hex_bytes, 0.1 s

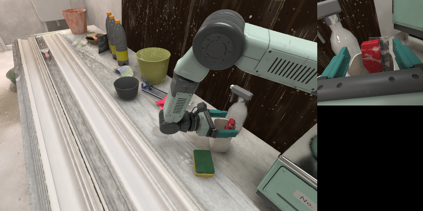R 257 465 462, 99 13 8, 7 2 -100, 88. Camera 1288, 0 63 77, 100 0 0

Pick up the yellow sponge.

8108007CF800800800100
